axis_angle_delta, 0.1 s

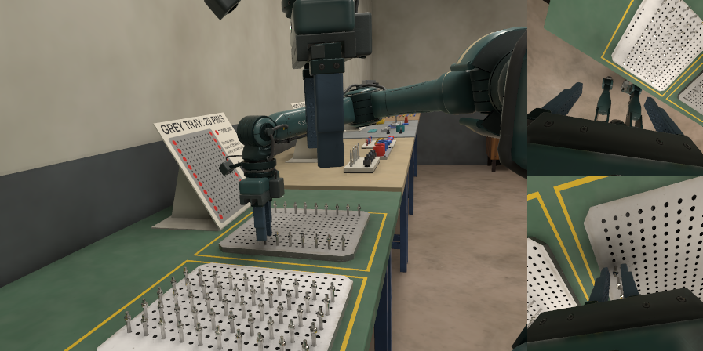R 483 -293 38, 0 0 -100, -32 -95 0, 20. L 397 126 268, 0 0 -100, 0 -100 0, 110. Base. Camera 436 520 319, 5 -98 -19, -100 -4 -7

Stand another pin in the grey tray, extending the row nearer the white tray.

right position: 0.0 0.0 0.7
